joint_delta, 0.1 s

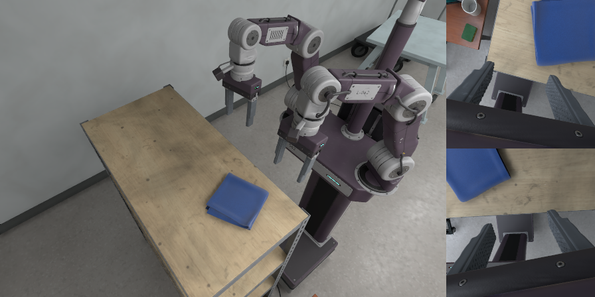R joints 3 7 69 4 99 -11, 390 -187 1473, 8 7 -99, 15 -99 -6, 74. L joints -26 13 67 -5 93 27, 403 48 1456, 15 3 -99, 4 -100 -2, 74. Torso joints 898. Camera 824 303 2082, -39 -52 -76, -79 61 -1

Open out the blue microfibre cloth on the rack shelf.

R539537509524422418491 L462547504464411560491
